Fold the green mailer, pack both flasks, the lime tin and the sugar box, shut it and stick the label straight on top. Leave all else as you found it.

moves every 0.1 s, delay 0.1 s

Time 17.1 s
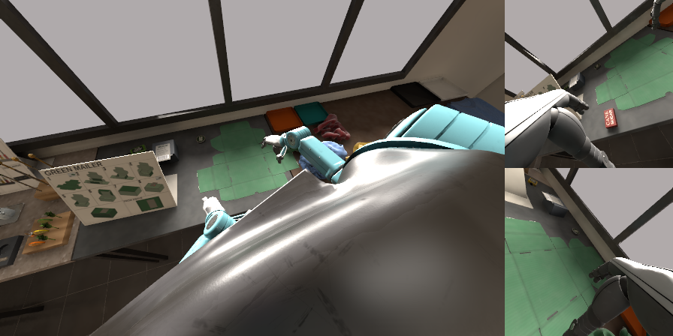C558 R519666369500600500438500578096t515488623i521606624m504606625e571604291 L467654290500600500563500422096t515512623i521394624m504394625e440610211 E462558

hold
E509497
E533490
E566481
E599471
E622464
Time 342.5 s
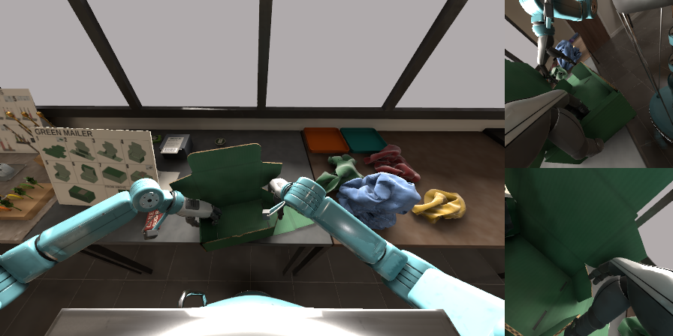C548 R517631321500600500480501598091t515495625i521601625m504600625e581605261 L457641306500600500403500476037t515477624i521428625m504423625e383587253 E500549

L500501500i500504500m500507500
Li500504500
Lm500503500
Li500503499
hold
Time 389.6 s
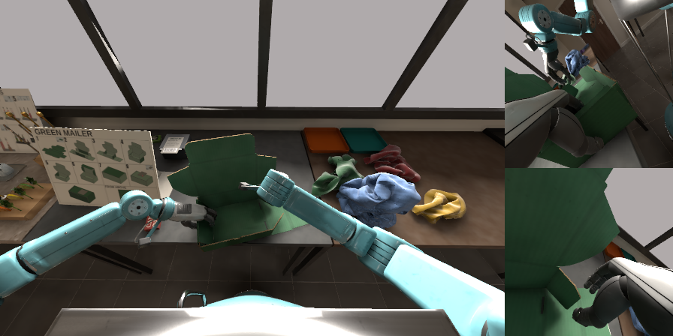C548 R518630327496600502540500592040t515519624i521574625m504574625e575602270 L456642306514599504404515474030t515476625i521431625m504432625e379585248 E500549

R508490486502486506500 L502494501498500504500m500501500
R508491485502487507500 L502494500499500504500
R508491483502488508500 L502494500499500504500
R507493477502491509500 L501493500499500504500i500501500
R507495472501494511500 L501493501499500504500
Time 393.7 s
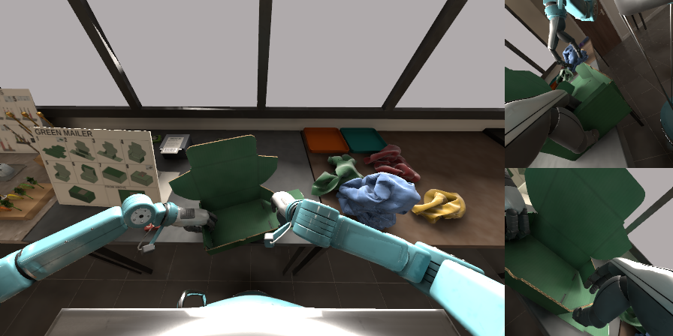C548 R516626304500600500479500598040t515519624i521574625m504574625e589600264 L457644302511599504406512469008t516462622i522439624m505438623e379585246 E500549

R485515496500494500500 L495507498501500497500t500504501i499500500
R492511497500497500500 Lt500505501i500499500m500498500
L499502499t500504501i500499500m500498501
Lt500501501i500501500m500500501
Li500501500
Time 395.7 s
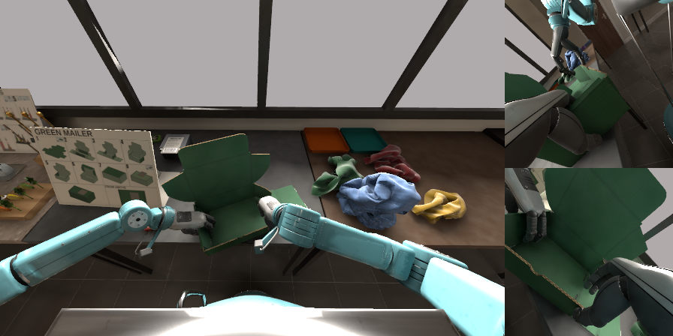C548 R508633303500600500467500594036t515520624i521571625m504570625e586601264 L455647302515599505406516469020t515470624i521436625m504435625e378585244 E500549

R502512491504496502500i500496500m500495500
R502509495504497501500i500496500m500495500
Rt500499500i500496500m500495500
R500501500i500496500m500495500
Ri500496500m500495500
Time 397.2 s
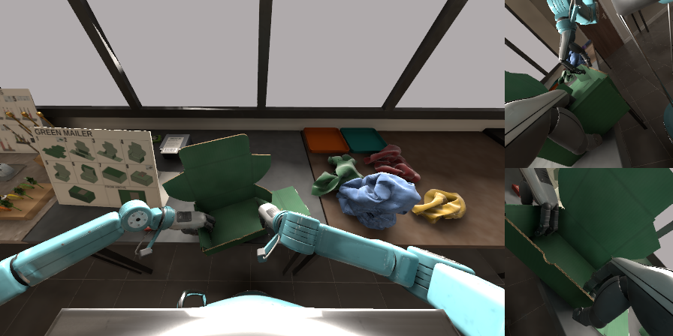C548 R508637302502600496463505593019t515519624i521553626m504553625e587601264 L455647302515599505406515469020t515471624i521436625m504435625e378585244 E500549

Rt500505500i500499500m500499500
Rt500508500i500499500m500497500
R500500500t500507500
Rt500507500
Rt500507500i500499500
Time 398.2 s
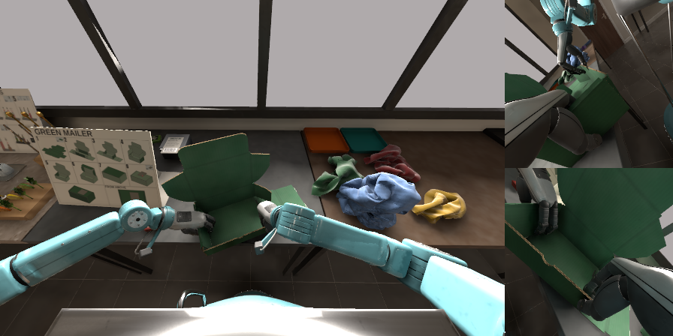C548 R508637303503600492463508593000t515534623i519548624m505548625e586601266 L455647302515599505406516469020t515471624i521436625m504435625e378585244 E500549

Rt503523491i500485493m500491496
hold
hold
R500502500
R500503500
R500504501499500500500
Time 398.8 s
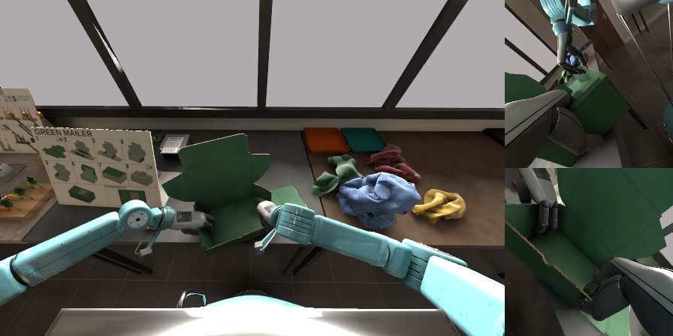C548 R508637303503600493463508593000t515534624i520547624m503547625e586601266 L455647302515599505406516470020t515471624i521436625m504435625e378585244 E500549

hold
R500504501
hold
hold
hold
R500504501 L499501500500499500500
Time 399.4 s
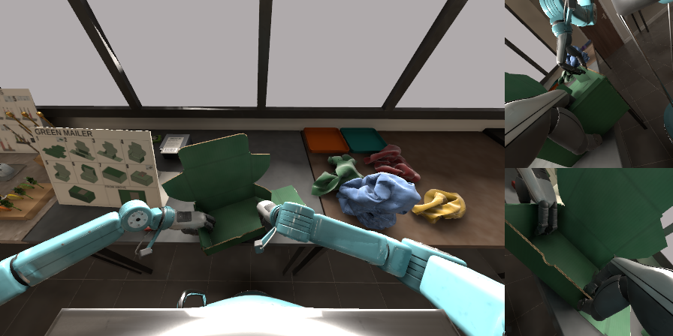C548 R508638303503600492463509593000t515534624i520546624m503547625e586601266 L455647302515599505406516469020t515471624i521436625m504435625e378585244 E500549

R500504502 L498501500500498500500
R499504502 L497500500500497500500
R499504502 L497500500500496500500t500501500i500499500
L497500500500497500500
R500504501 L498500500500497500500
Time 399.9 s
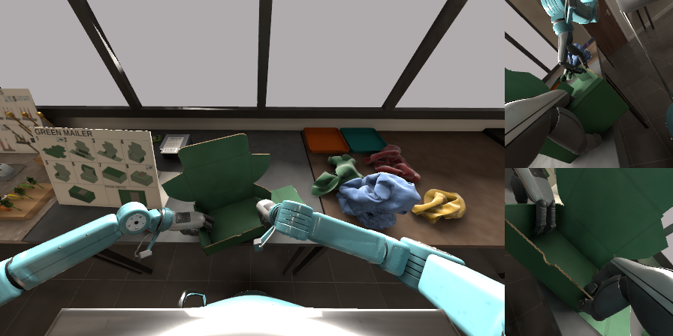C548 R507638304503600492463509593000t515534624i520546624m503547625e585601267 L454647302514599506408516465021t515471624i521435626m504435625e377584243 E500549

hold
L499500501
Rt502523491i499487494 Li501501500m499501500
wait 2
Li500501499
L499502501m500502499
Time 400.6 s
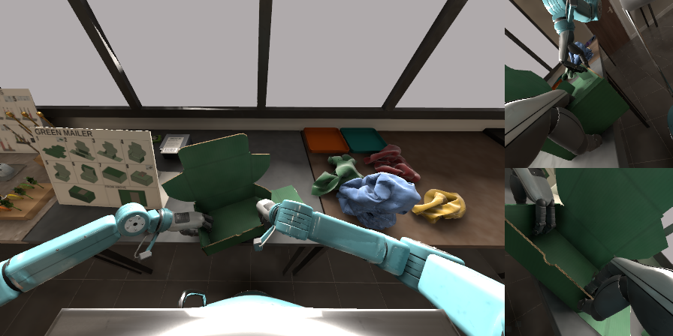C548 R507637304503600492463509593000t515534624i520546624m503547625e585600267 L454647302514599506408516463022t515471624i522435626m504435626e377584242 E500549

L499504501i499501499
L500506500
L500506500i499501500m501501499
L499505500
hold
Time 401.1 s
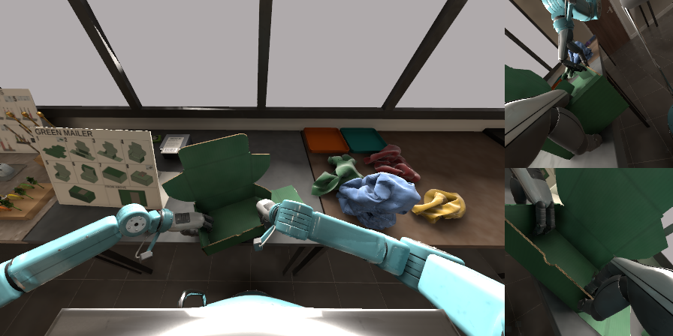C548 R507638304503600492463509593000t515534624i521546624m503547625e585601267 L454648302514599506408516463020t515471624i521435625m504436625e377585243 E500549

Lm500501500
hold
Li501500501
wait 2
Rt501512496i499493497m501496498 Lt499502501
Rt501500500i500499500m500499500 Li500500499
Rt500499500i500501500m500501500 Lm500500501
Rt500499500i500502500m500502500
Rt500499499i500503500m500503499 L500505500
Rt500498500i500503501m500503500
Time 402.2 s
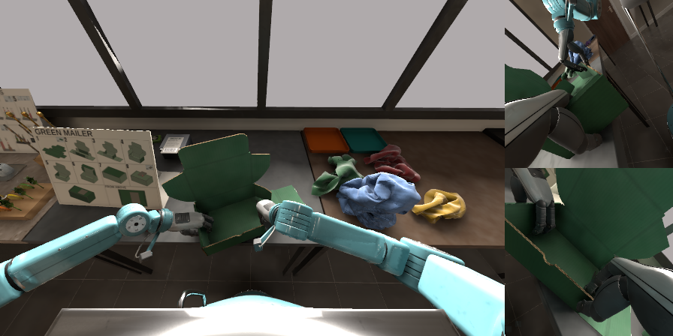C548 R507638304503600492463509593001t515531624i520547624m503548625e585601266 L453648302514599506408515463020t515470624i522435625m504435626e377585242 E500549

Rt500492500i500515500m500513500 Lt499503501i499501500
Rt500488501m500514501 Lm500501499
Rt500484500i500518500m500517500
Rt500490501i501516501m501515501
Rt500496500m501512500
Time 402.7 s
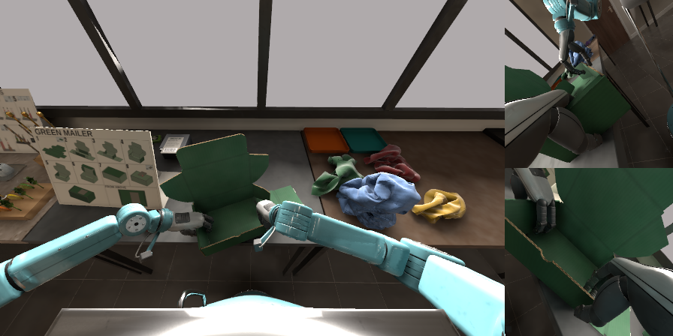C548 R508638304503600492463509593032t515518624i520566625m503565625e585601266 L453648302514599506408515463020t516471625i521435625m504435625e377585243 E500549

Rt501502500
Rt501504500m501503500 Lt498503500
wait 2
Lt498503501
hold
Lt498504501
hold
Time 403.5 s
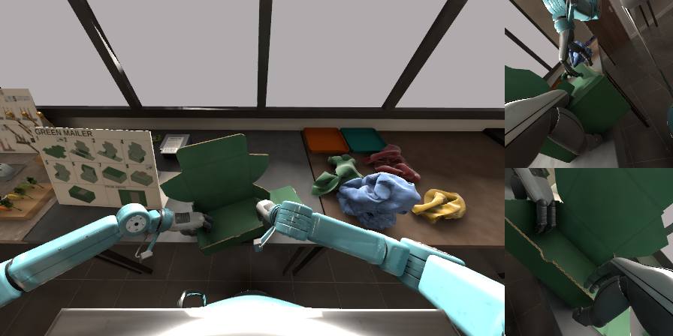C548 R508638304503600492463509593040t515519625i521574625m504575625e585601266 L453648302514599506408515463021t516471624i521435625m504435625e377585243 E500549

R500493500
R501481500501502500500 Lt497504501
R503474502503506501500
R506476506505510501500
R508483510505513501500
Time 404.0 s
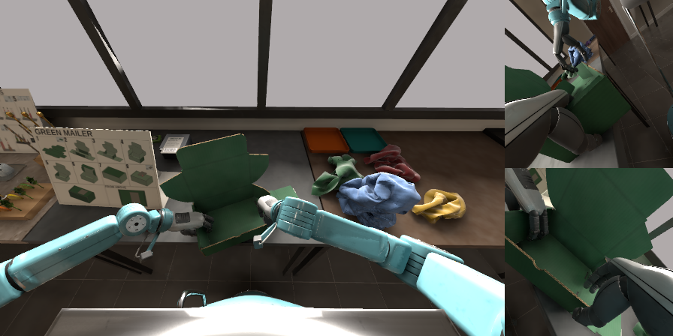C548 R509629305502600496471505596040t515519625i521574625m504575625e584600268 L454648302514599506408515463021t515471625i521435625m504435625e377585243 E500549

R506489515504515501500
R503495518503516501500
R500498521502516500500 Lm499501500
R500500522500516499500 Lt497504500
R501500523500516499500e483498510
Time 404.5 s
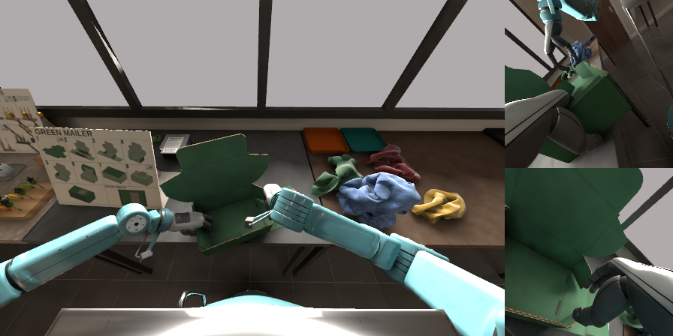C548 R510626314500600500496500600040t515519625i521574625m504575625e579601269 L454648302514599506408515463021t515471625i521435625m504435625e377585243 E500549

R501500523500516500500 Li501500500
R500500522500515500500
R500502520500515500500 Lm501500499
R499504518501516500500
R498506515501516500500
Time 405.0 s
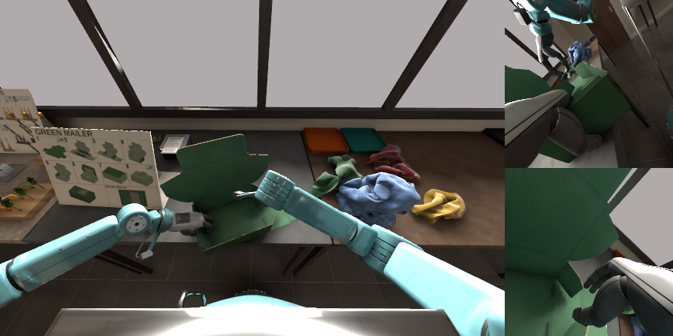C548 R511627326500600500528500596040t515519625i521574625m504575625e568601274 L454649302514599506408515463021t515471624i522435625m504435625e377585243 E500549

R497507513500516500500
R497508513500516500500 Lm500501500
R497509514500516499500
R496512514500515499500 Li499500500
R495519512499514499500
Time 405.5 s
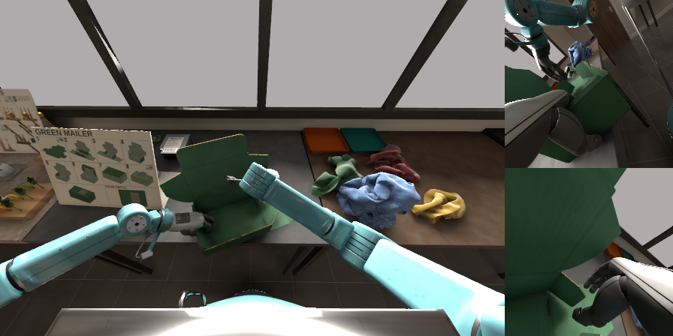C548 R509631332500600499552500585040t515519625i521574625m504575625e559601275 L454649302514599506408515463021t515471624i522435625m504435625e377585243 E500549

R495518508499510500500 Lt497504501m500501500
R497510504500505500500
hold
hold
Lt498504501m500501500
Rt500506500i500495500m500495500
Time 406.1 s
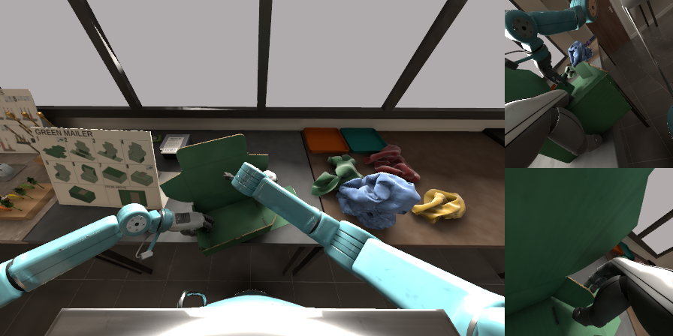C548 R508637335501600499562501578040t515519625i521574625m504575625e552600275 L454649302514599506408515463021t515471624i521435625m504435625e377585243 E500549

hold
Ri500495500 Lm500501500
Rt500505500i500494500m500495500
Rt500504500i500495500m500495500
Rt500504500i500494500
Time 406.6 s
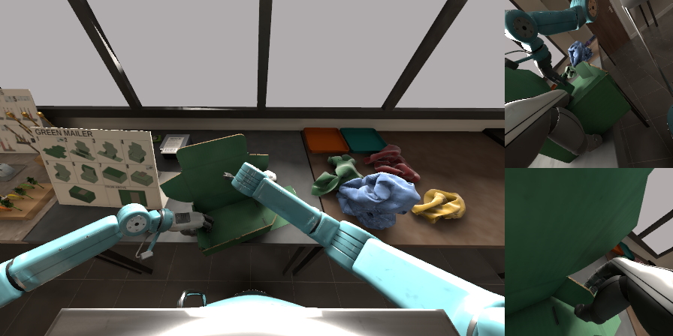C548 R508637335501600499562501578024t516527625i521566626m504567625e552600275 L454649302514599506408515463021t515471624i521435625m504435625e377585243 E500549

Rt500505500i500494500m500495500
Ri500494500m500495500
Rt499504500i500494500m500495500
Rt499505500i500494500m500495500 Lt497504502
Rt500505500i500494500m500495500
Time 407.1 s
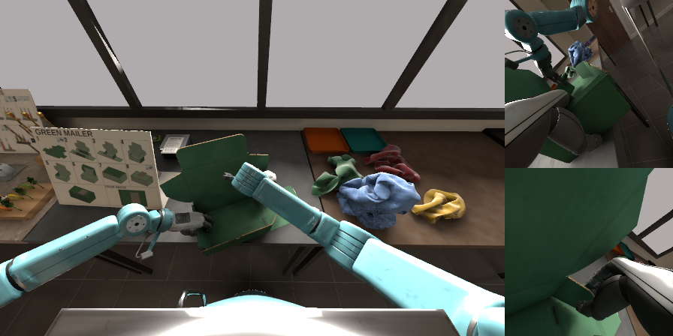C548 R508637335501600499562501578011t515533625i521557626m504560625e552600275 L454649302514599506408515463021t515471624i521435625m504435625e377585243 E500549

Rt500505500i500494500m500495500
Rt500505500i500494500m500495500
Rt500505500m500495500 Lt497504500
Rm500495500
Rt501506498i499494498m500499499
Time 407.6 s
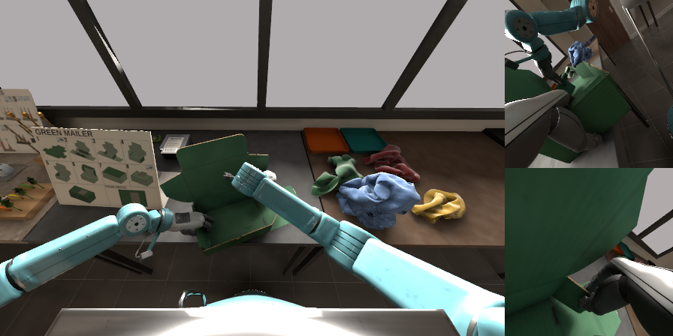C548 R508637335501600499562501578000t515537625i521551626m504554626e552600275 L454648302514599506408515463021t515471625i521435625m504435626e377585243 E500549

Rt502517493i499489495m500497497
Rt503526488i498483492m500494496
Rt503527487i498482491m500493496 Lt497504500
Rt503525488i497481491
R500501500m501492496
R500502499501500500500t504525489
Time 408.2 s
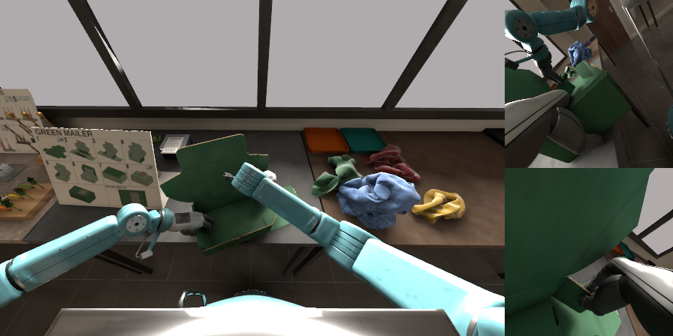C548 R508637335501600499562501578000t515540624i521551626m504554625e552601275 L454649302514599506408515463021t515471624i521435625m504435626e377585243 E500549

R501504498504500502500e508503497
R501505497506500503500
R502506496507500503500 Lm500501499
R501506496507500503500 Lt498504500
hold
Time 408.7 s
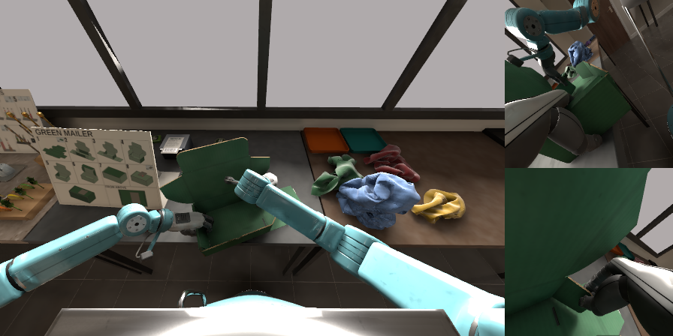C548 R509638334497600508562496578000t515540624i522550626m505553625e557603272 L454649302514599506408515463021t515471624i521435625m504435625e377585243 E500549

R500504499
hold
Lt498504501
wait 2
L500501500
L500498500
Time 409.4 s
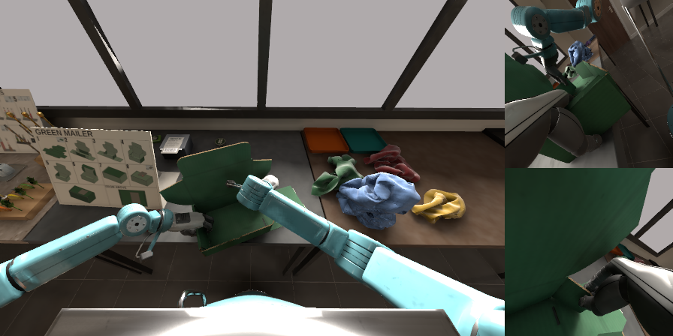C548 R509638333496599510562495578000t515540624i522550626m505553624e557604271 L454649302514599506408515463021t515471624i521435625m504435625e377585243 E500549

L500496501t498504501
L501494501t500500501m501500500
L501495501t501497500
L500498500t502496500
hold
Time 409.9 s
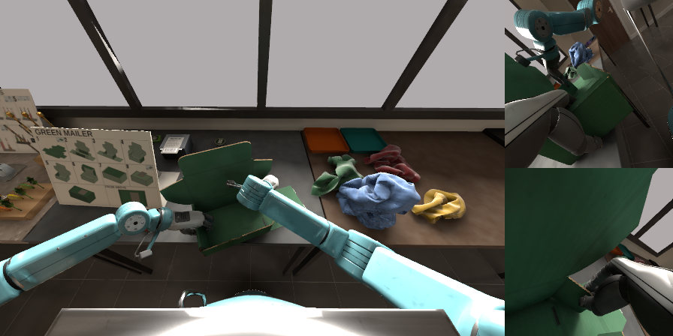C548 R509638333496599510562495578000t515540624i522550626m505553625e557604271 L454647302514599506408515463023t514473625i521435625m505435625e377584243 E500549

Lm499500500
Lt509510500i500507500m499507500
Lt510526499i501508500m499509500
Lt509527501
Lt509526499i501508499
Lt508524496i500507499m500502500
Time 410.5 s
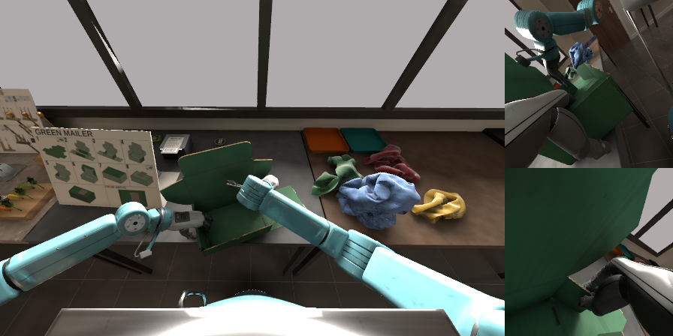C548 R509638333496599510562495578000t515540624i522550626m505553625e557604271 L454647302514599506408516463040t524497626i522442626m504442626e377584243 E500549

Lt510524492i500504499
Lt510522490i499500499
Lt512518489i498492500
Lt513512490i497492500
Rt505526489m500493497 Lt512507493i497492500
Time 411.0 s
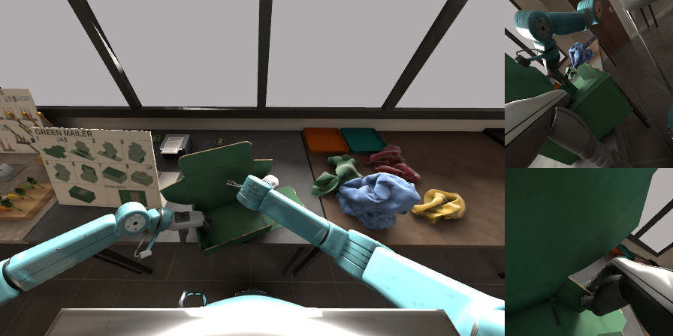C548 R509638333496599510562495578000t515540624i522550626m505553625e557604271 L454647302514599506408516463068t538526616i521443625m504443626e377584243 E500549

Lt511503494i500499500
Lt510502495i502502500
Lt510504493i502504500
hold
L501501500501501497500
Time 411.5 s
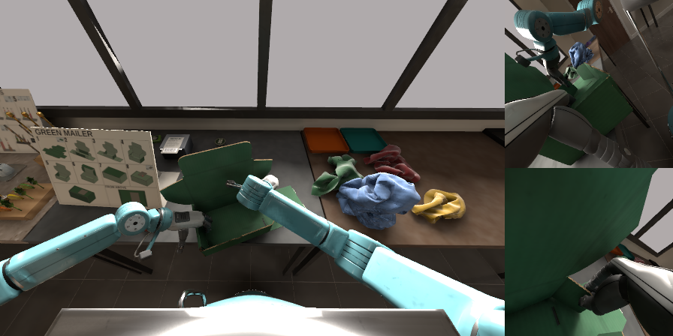C548 R509638333496599510562495578000t515540624i522551626m504554625e557604271 L454647302514599506408516463076t556532607i521439625m504442626e377584243 E500549

L502502500502501493500t502500499
L503503500503501491500
L504504500503500492500
L505503500503500492500
L504502502503500492500
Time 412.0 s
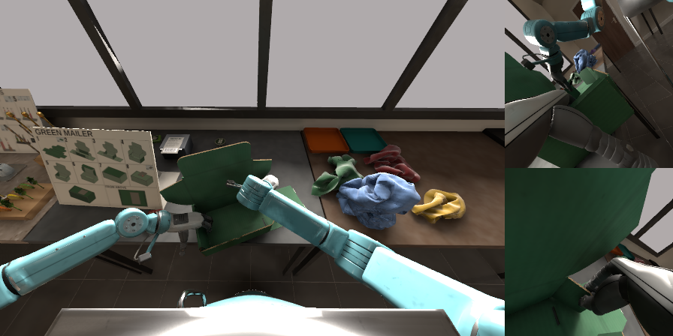C548 R509638333496599510562495578000t515540624i522551626m504554625e557604271 L456648302526596510411528465076t561532605i521440625m504443626e377585240 E500549

L504502502503500492500
L504502502503500492500e504507494
L502501501502500495500
hold
hold
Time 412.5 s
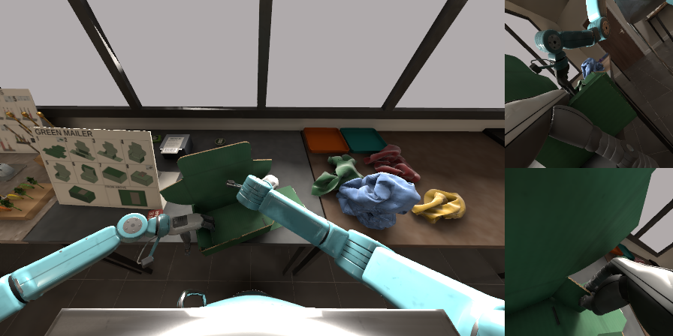C548 R509638333496599510562495578000t515540624i522551626m504554625e557604271 L458648303537592514415540467075t561532605i521440625m504443626e379588238 E500549

Li500510498m501510495
Li500514495m501515492
Lm501515492
L500500500m501514491
Lm501509493
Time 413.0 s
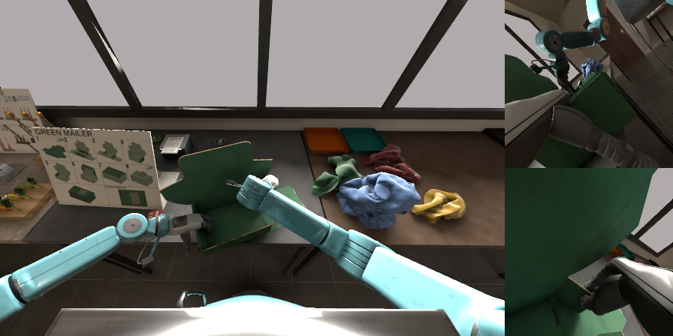C548 R509638333496599510562495578000t515540624i522551626m504554625e557604271 L458648303537592514415540467062t561532605i521453621m505456619e379588238 E500549

Lm500503495
Lm500494500
Lm500492501
Lm500491502
Lm499490504
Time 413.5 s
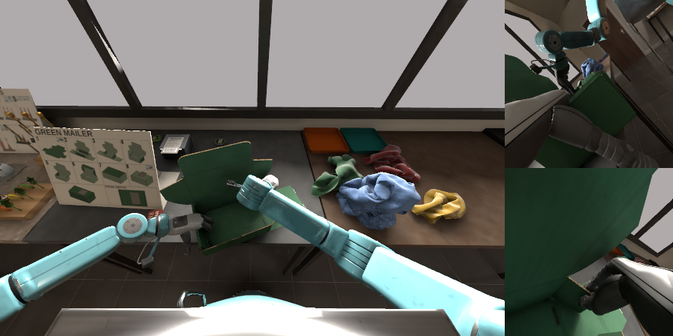C548 R509638333496599510562495578000t515540624i522551626m504554625e557604271 L458648303537592514415540467063t561532605i521454620m505454616e379588238 E500549

Li500501499m499495504
Li499502499m499501502
Li499505496m501512491
Li499507495m501511492
Li500507495m501508493
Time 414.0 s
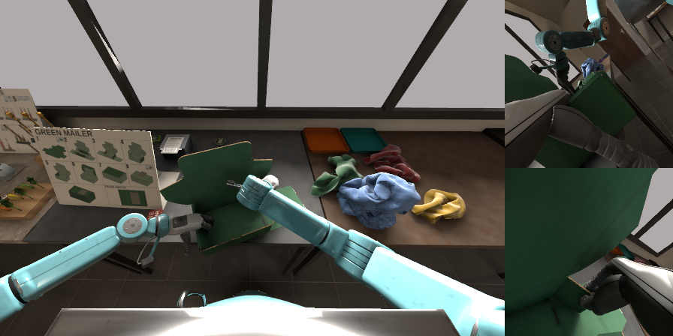C548 R509638333496599510562495578000t515540624i522551626m504554625e557604271 L458648303537592514415540467064t561532605i520455619m504452618e379588238 E500549

Li500506495m500506494
Li500505495m500506492
Li499502496m499506492
Lm499505494
Li500498501m500502498
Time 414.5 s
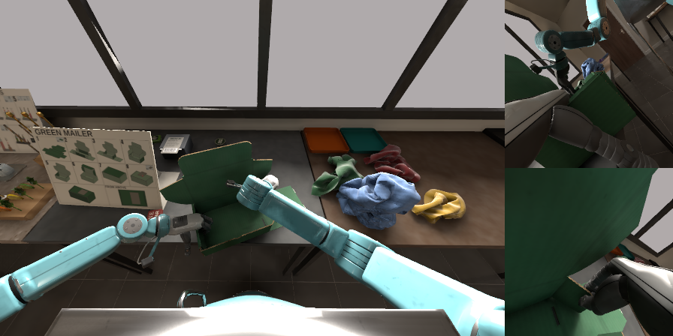C548 R509638333496599510562495578000t515540624i522551626m504554625e557604271 L458648303537592514415540467054t561532605i520463612m505462607e379588238 E500549

Li501498502m501499502
Lm501496506
Lm500493508
Rt506526488 Li500499501m499493508
R500503500 Lm499496503
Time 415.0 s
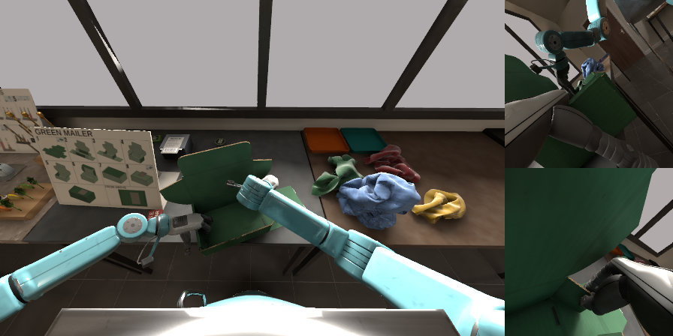C548 R509638333496599510562495578000t515540624i522551626m504554625e557603271 L458648303537592514415540467057t561532605i520461613m505459611e379588238 E500549

Li500499502m500502498
L500502500i500500501m501504495
L499503500i500501500
L499504501i500503498m500502497
L500504501i500503497m500504497
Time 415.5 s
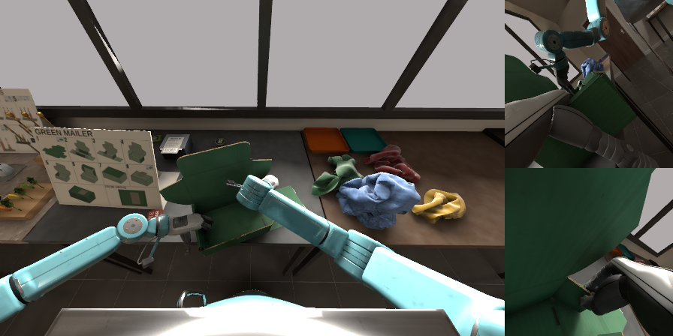C548 R509638333496599510562495578000t515540624i522551626m504554625e557603271 L458649303537592514415540467058t561532605i520459615m505458611e379588238 E500549

L500503500i500503496m500505496
R500503500500500500500 Lm499505496
Li500500498m499503497
Li500498501m499500499
Li500498503m500498501
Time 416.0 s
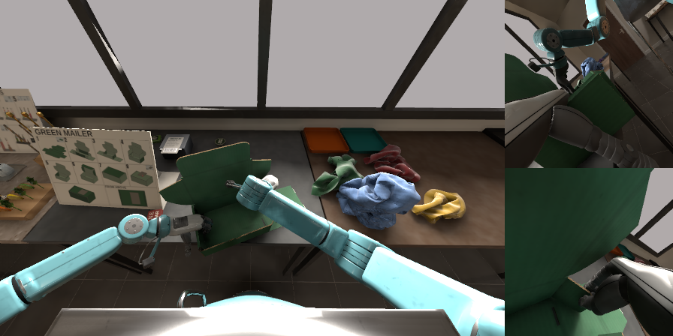C548 R508638333496599511562494578000t515540624i522551626m504554625e557604271 L458650303537592514414540467054t561532605i520463611m504463608e379589238 E500549

L499502500m501496503
L500503500m501495504
L500504500m500495504
L499505500m500498502
Lm500502499
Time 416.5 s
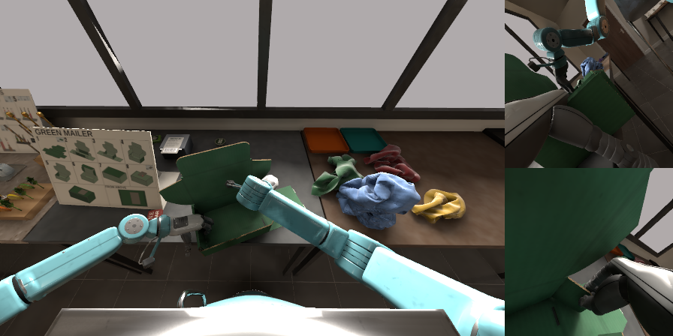C548 R509638333496599511562494578000t515540624i522551626m504554625e557604271 L458650303537592514414540467058t561532605i520460614m505457612e379589238 E500549

L499505499i500500499m500504497
hold
L499505499500500499500
Li500501499
Li500501500m500502499
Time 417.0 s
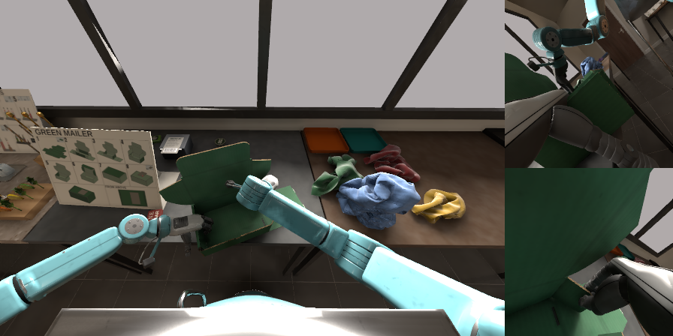C548 R508638333495599511562494578000t515540624i522551626m504554625e557604271 L458650303537592514414540467057t561532605i520460613m505459610e379589238 E500549

Lm501503498
L499506499i500500501
L499507499m501503498
L499508499m500501498
hold
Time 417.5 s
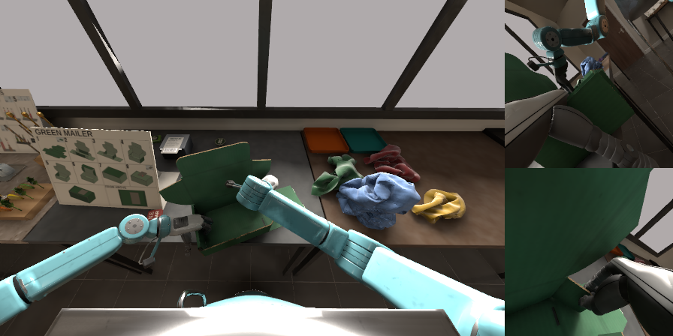C548 R508638333495599511562494578000t515540624i522551626m504554625e557604271 L458650303537592515414540467056t561532605i520460614m506461609e379589238 E500549

Lm499499500
L499508499m499498501
Lm500497502
Li500502497m500501497
Li500503497m500505494
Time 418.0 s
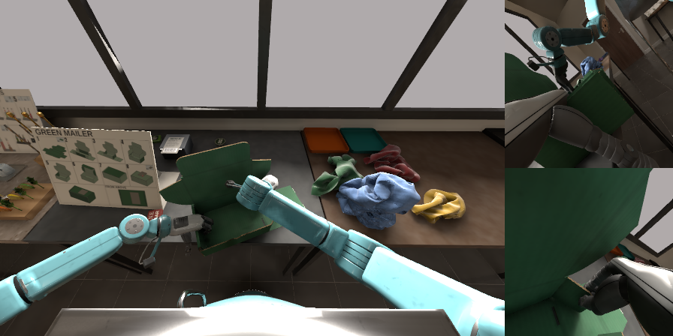C548 R508638333495599511562494578000t515540624i522551626m504554625e557604271 L458650303537592514414539467057t561532605i520460614m505459610e379589238 E500549

Li500503497m500506493
Li500503496m500507492
Lm501507492
hold
hold
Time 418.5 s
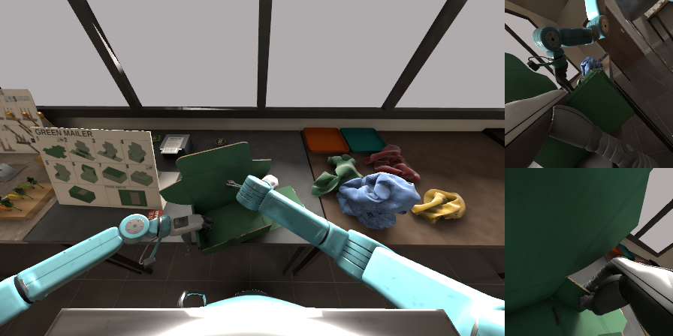C548 R508638333495599511562494578000t515540624i522551626m504554625e557604271 L458650303537592514414540467054t561532605i520463610m505463605e380589238 E500549

hold
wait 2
Rt503517493i498487495m500495497
R500502500t501504499i499497499m500499500
Rt500499500i500501500m500501500
R501500500t500499500i500504501m500502500
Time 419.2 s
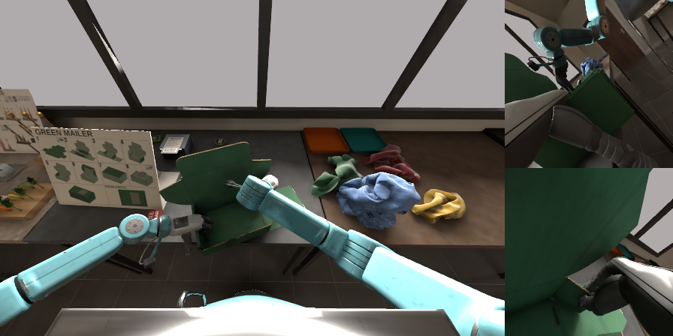C548 R508638333495599511562494578000t515538625i522551626m504554625e557604271 L458650303538592515415540467054t561532605i520464609m505463605e380589238 E500549

R502490498t500499500i500503500m500503500
R503479496t500499499i501507501m500503500
R501473492t500494499i500509499m500507500
R499474488500499499500t500488499i500519498m500512500
R496480486500496499500t500490500i499516498m500509501
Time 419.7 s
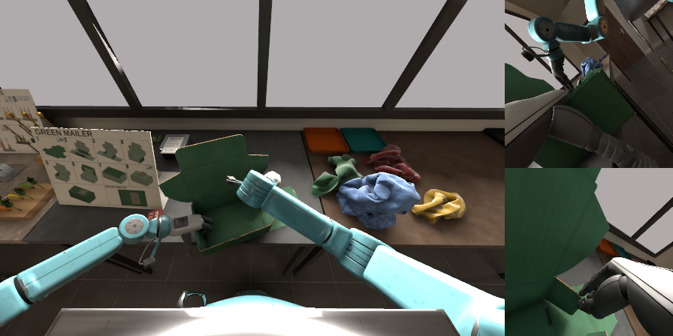C548 R509628329496599511562494579013t515532624i522559626m504562625e558603272 L458650303538591515415540467053t561532605i520464609m506463605e380589238 E500549

R494487488500492499500t500494500i499510499
R493494490501487499500t500499500i499501500m500501500e510499501
R492498492501483499500i500498501
R491501492501482499500
R491501492501482499500
